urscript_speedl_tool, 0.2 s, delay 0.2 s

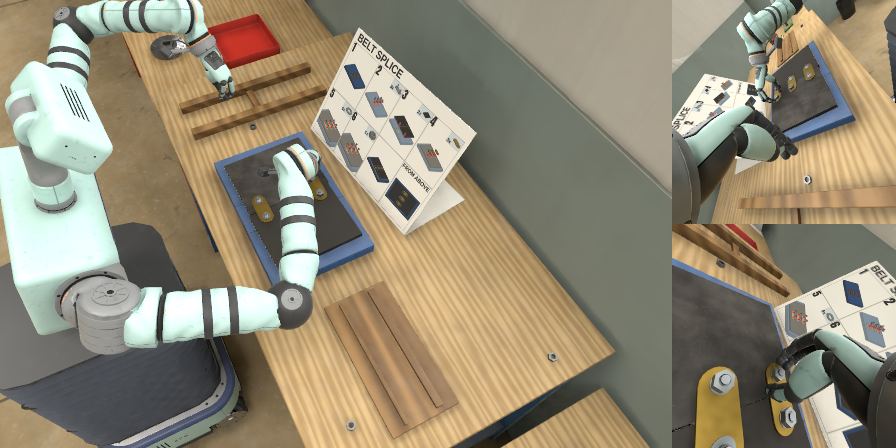R -62 979 789, 2 100 7, 31 -7 95, 30, tips 11 17 104, 18 59 105, 3 60 105. L -276 884 965, -1 100 0, -78 -1 63, 0, tips 12 -49 99, 17 -33 102, 4 -37 102. Base. Camera 1887, 0 83 55, 100 0 0

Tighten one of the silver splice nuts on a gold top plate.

speedl(in_tool([0.000, 0.000, 0.000, 0.00, 0.00, 0.00]), a=5) # right
rq_move(166) # right
set_thumb([0.008, 0.021, 0.000]) # right
set_index([0.000, 0.000, 0.000]) # right
set_middle([0.000, 0.000, 0.000]) # right
speedl(in_tool([0.000, 0.000, 0.000, 0.00, 0.00, 0.00]), a=5) # left
rq_move(255) # left
set_thumb([0.000, 0.000, 0.000]) # left
set_index([0.000, 0.000, 0.000]) # left
set_middle([0.000, 0.000, 0.000]) # left
set_base([0.000, 0.000, 0.00])
